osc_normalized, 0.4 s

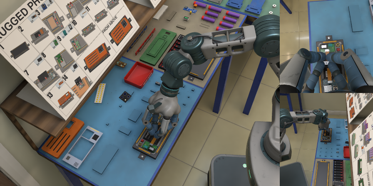R 507 10 74, 25 44 -86, 31 -88 -36, 14, tips 0 -15 156, 12 0 156, 0 19 157, -19 0 158. Base. Camera 434 551 1061, 12 -58 -81, -99 -10 -8

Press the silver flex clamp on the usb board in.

[0.097, 0.158, -0.096, -0.003, 0.005, 0.121, 1.00, 0.000, 0.000, 0.000, 0.000, 0.000, 0.000, 0.000, 0.000, 0.000, 0.000, 0.000, 0.000, 0.000, 0.000, 0.000]
